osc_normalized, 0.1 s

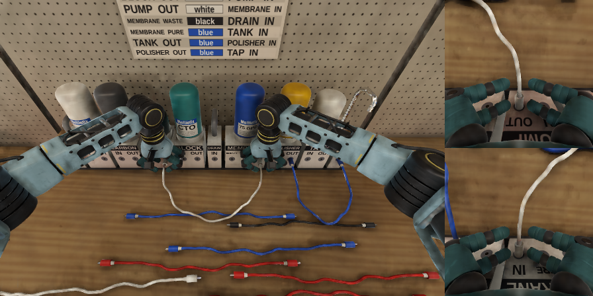R 554 -122 59, 3 0 -100, -3 100 0, 23, tips 19 -20 109, 19 20 109, -19 19 109, -19 -20 109. L 554 184 59, 3 0 -100, 1 100 0, 23, tips 19 20 110, 19 -19 110, -19 -20 109, -19 20 109. Base. Head 0 45. Camera 137 0 569, 70 0 -71, 0 -100 0

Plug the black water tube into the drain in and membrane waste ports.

[-0.051, -0.038, 0.049, 0.000, 0.013, -0.080, 0.57, 0.000, 0.000, 0.000, 0.000, 0.000, 0.000, 0.000, 0.000, 0.000, 0.000, 0.000, 0.000, -0.059, -0.027, 0.048, 0.000, 0.007, 0.082, 0.58, 0.000, 0.000, 0.000, 0.000, 0.000, 0.000, 0.000, 0.000, 0.000, 0.000, 0.000, 0.000, 0.000, 0.000, 0.000, 0.000, 0.000]
